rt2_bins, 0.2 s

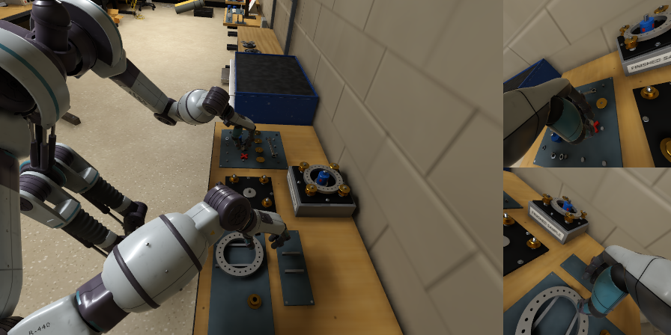R 656 -311 898, 0 1 -100, 98 20 0, 46, tips 21 25 153, 33 91 154, 9 91 154. L 607 176 895, 0 0 -100, -90 -43 0, 10, tips 22 -40 153, 33 -70 154, 8 -70 155. Base. Camera 548 -707 1554, 9 74 -66, 100 -5 8

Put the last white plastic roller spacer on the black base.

0 120 83 124 128 129 121 155 128 128 128 128 128 128 128 128 128 122 83 131 127 127 96 255 128 128 128 128 128 128 128 128 128 128 128 128
